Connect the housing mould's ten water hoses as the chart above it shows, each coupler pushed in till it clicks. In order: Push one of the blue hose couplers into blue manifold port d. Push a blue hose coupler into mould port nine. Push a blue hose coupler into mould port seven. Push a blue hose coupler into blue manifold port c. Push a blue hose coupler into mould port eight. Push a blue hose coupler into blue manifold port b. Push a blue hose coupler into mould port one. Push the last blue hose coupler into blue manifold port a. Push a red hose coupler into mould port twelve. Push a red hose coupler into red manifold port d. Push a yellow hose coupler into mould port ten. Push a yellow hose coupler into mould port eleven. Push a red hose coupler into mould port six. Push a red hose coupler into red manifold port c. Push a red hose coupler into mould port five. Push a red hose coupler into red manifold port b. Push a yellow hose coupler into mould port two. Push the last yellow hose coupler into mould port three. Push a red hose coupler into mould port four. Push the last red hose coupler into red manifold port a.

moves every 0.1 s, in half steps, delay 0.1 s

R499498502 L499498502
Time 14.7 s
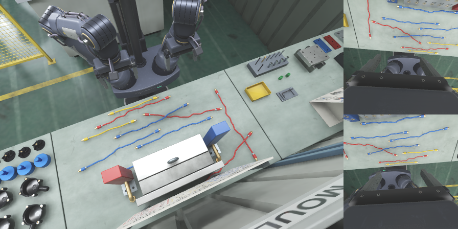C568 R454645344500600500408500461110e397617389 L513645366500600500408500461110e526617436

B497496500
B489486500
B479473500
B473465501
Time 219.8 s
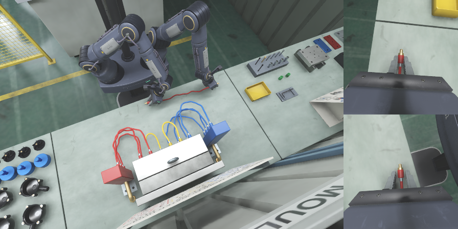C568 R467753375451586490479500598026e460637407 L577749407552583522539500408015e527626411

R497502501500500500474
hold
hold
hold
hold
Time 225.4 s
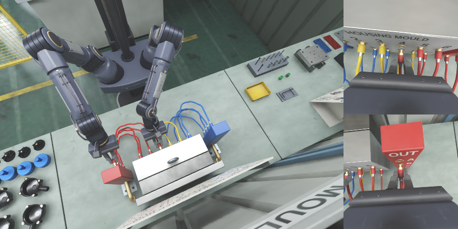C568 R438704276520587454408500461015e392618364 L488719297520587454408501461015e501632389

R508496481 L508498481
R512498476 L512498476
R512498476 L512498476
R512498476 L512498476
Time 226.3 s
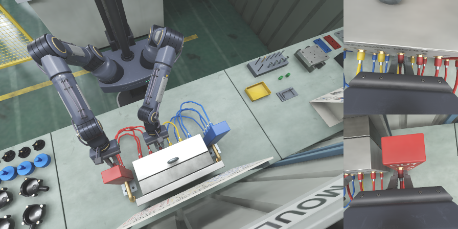C568 R440704272519588456408500461015e394621360 L490719293519588456408501461015e502636386

R504498495 L503498497
R499498502 L499498502
R498496506 L498498508
R498496506 L498498508
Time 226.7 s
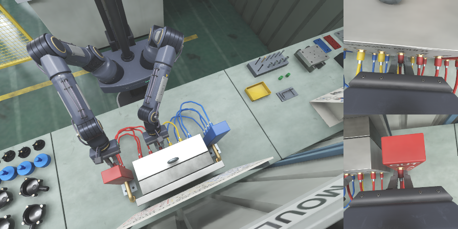C568 R440704272519587455408500461015e393620360 L490719293520587455408501461015e501635386

hold
hold
hold
R498496506498500499511 L498498508500500500511
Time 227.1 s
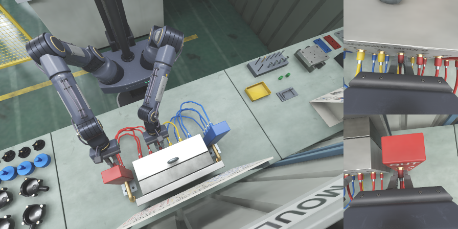C568 R439704272520587454408500461015e393620361 L490719293520586454408500461015e501634387

hold
hold
hold
hold
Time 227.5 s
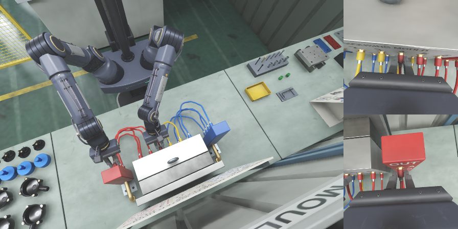C568 R439704272520586454408500461026e393620362 L490719293520586454408500461020e501633387

R501500503
R501500503 L501498503
R500494506 L500492506
R498484512 L498484512
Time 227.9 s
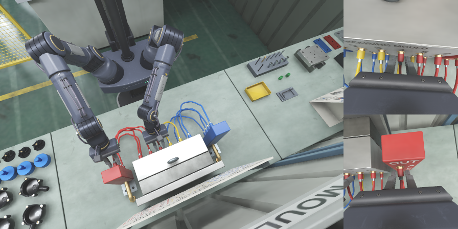C568 R439704273520586454408500461026e393620362 L489719294520587454408500461026e501633388

R499472523 L502472526
R503464537 L508462540
R508460555 L519452560
R515462567 L527450573
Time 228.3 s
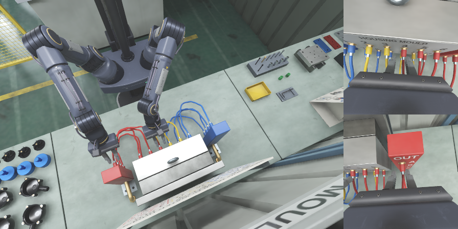C568 R439698278520586454408500461026e391617366 L490713300520586454408500461026e502629392

R518466577 L537450585
R522470584 L540450592
R523476587 L542450595
R524482585 L541452590
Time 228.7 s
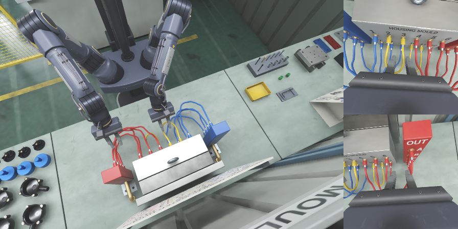C568 R443692294520586453408500461026e387611377 L498702317520586453408500461026e508618409

R524484585 L543450591
R524486585 L541452590
R520488577 L537458583
R517490566 L531464568
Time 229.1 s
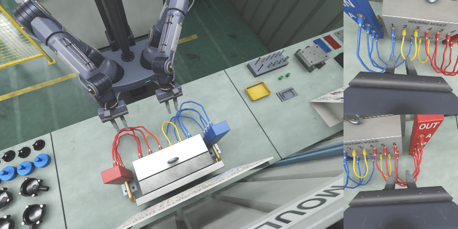C568 R448689311520586453408500461026e383609386 L506692336520586453408500461026e513611430

R513494546 L523472549
R508496530 L513482531
R502498513 L506492514
L502496507
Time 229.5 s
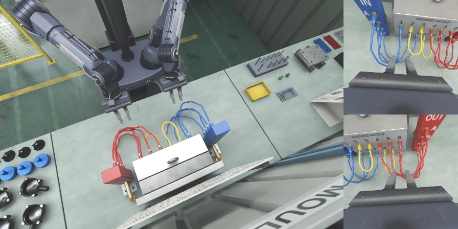C568 R450688320520586453408500461026e380608390 L510688345520586454408500461026e514610443

R499498504
hold
hold
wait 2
R499500502499500502500 L497500501
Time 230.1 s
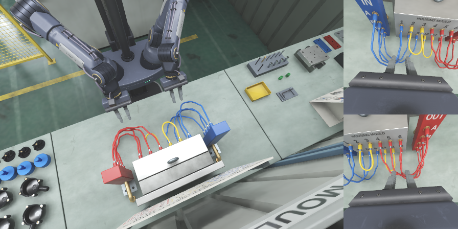C568 R450687320520586454408500461026e380608390 L511688345520587454408500461026e514610444

hold
R499498502500500500500
L499498502
hold
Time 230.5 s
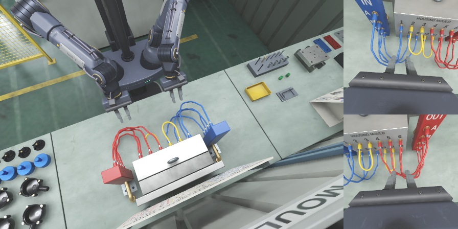C568 R450687320519586454408500461026e380608390 L510688345520587454408500461026e514610444

hold
hold
hold
hold
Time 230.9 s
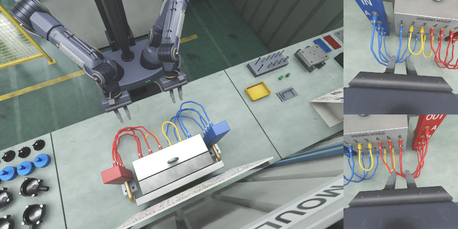C568 R450687320520586454408500461026e380608390 L510688345520587454408500461026e514610444

hold
hold
hold
hold
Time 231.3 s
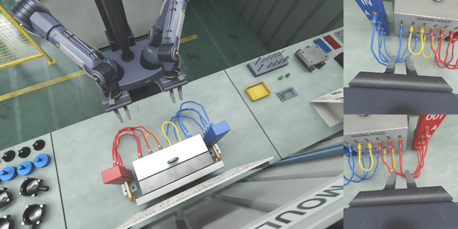C568 R450687320520586454408500461026e380608390 L510688345520587454408500461026e514610444

done
